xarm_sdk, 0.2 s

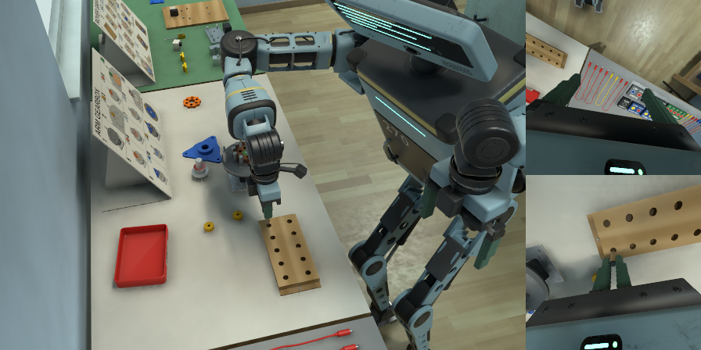R 454 -105 894, -1 0 -100, 27 96 0, 10. L 366 361 1221, 0 0 -100, 0 100 0, 110. Base. Camera 885 712 1894, -33 -64 -69, -87 49 -4
right.set_servo_cartesian([453.9, -104.9, 893.6, 179.9, -0.5, 164.1])
right.set_gripper_position(80)
left.set_servo_cartesian([366.4, 360.9, 1221.3, -179.9, 0.1, -179.9])
left.set_gripper_position(850)
base.move(0.0, 0.0, 0.0)

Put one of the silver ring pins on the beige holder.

right.set_servo_cartesian([453.0, -104.6, 888.6, 179.9, -0.5, 164.1])
right.set_gripper_position(0)
